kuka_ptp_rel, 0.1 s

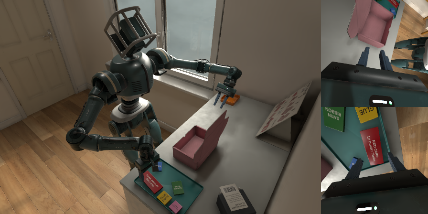R joints 59 62 -69 104 75 -88 49, 434 -316 72, -1 -1 -100, -16 -99 1, 74. L joints 67 50 -54 81 110 -89 -49, 512 218 219, -6 -65 -75, -97 -13 19, 30. Torso joints 454. Base. Camera 905 -724 920, -55 60 -59, 76 65 -4

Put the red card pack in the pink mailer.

R: PTP_REL {A1 0.00, A2 -0.02, A3 0.00, A4 -0.05, A5 0.00, A6 0.00, A7 -0.02}
L: PTP_REL {A1 0.84, A2 -2.52, A3 0.18, A4 -5.04, A5 -0.17, A6 -1.25, A7 -4.66}
